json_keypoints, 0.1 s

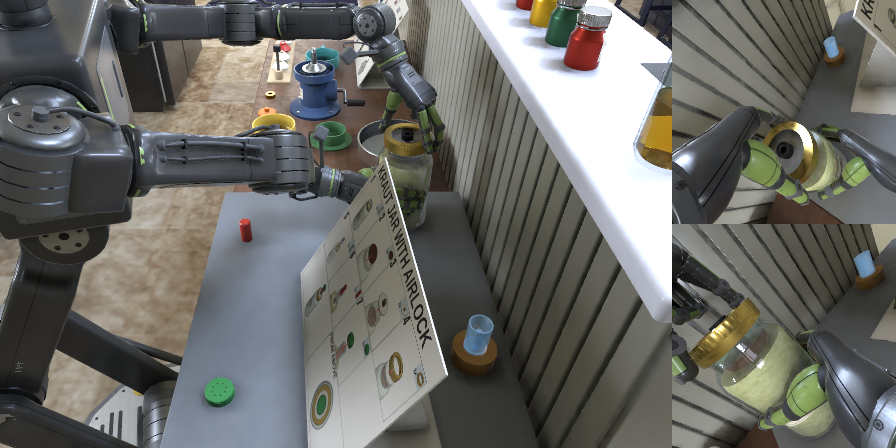R 595 88 895, 91 34 -25, 35 -94 0, 96, tips 15 -13 122, 21 109 122, 5 109 125, -12 107 122, -28 102 104. L 601 90 1003, 0 0 -100, -57 82 0, 96, tips 15 12 123, 24 -106 124, 7 -107 125, -10 -40 66, -22 -39 59. Base. Camera 228 -754 1540, 20 74 -64, 97 -26 0
{"right": {"points": [486.4, 47.5, 924.9, 575.1, 142.3, 895.1, 615.7, 33.7, 895.6], "thumb": [15.4, -12.9, 122.4], "index": [21.1, 109.2, 121.9], "middle": [4.5, 108.5, 124.9], "ring": [-11.9, 107.0, 121.8], "little": [-28.0, 101.9, 103.6]}, "left": {"points": [601.2, 90.3, 1123.0, 567.9, 138.2, 1003.2, 633.8, 42.7, 1002.8], "thumb": [15.2, 11.7, 123.1], "index": [23.8, -105.6, 124.3], "middle": [6.5, -106.9, 124.8], "ring": [-10.0, -40.4, 65.6], "little": [-21.8, -39.5, 58.6]}, "base": [0.0, 0.0, 0.000]}

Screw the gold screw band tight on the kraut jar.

{"right": {"points": [486.6, 47.4, 924.5, 576.0, 140.5, 894.9, 615.3, 35.8, 895.3], "thumb": [11.4, 5.3, 124.4], "index": [20.7, 88.7, 126.8], "middle": [5.1, 93.6, 126.0], "ring": [-11.3, 97.9, 123.9], "little": [-27.7, 101.9, 103.6]}, "left": {"points": [600.9, 89.8, 1123.5, 555.5, 125.9, 1003.5, 646.2, 53.6, 1003.5], "thumb": [15.2, 11.9, 123.4], "index": [23.8, -106.8, 124.3], "middle": [6.5, -107.0, 124.7], "ring": [-10.1, -40.3, 65.4], "little": [-21.2, -39.5, 59.2]}}
